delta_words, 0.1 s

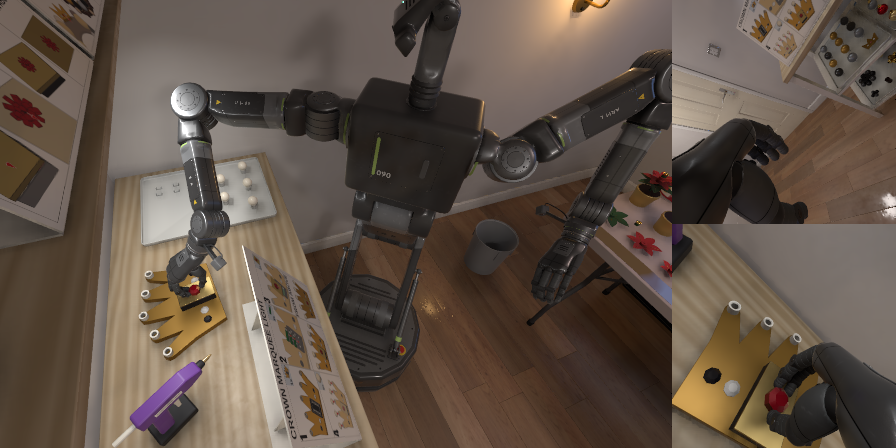R -348 834 475, 3 100 2, -86 4 -51, 23, tips 15 27 124, 23 66 125, 6 64 125, -10 43 55, -22 42 50. L 580 734 441, 14 89 -43, 85 11 52, 60, tips 15 -9 124, 21 -84 125, 4 -84 125, -12 -85 122, -27 -84 111. Base. Camera 896, 4 75 66, 100 -5 0

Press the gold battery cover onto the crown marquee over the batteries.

R down 6 near 1 close 15t501510498i499495499m500496499r500500500l500500500 L right 0t500500500i500500500m500500500r500499500l499497498 B500500500
